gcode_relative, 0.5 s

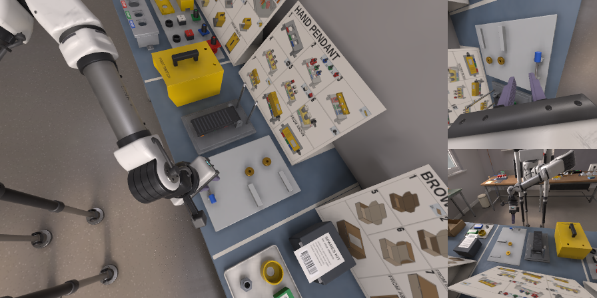R 684 -89 102, 52 1 -85, -83 -24 -51, 28. Base. Camera 586 -208 652, 28 32 -91, 90 -41 14

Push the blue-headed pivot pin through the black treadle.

G91 G1 X-11.4 Y-31.9 Z-19.5 A5.4 B1.1 C-8.9 S27.9
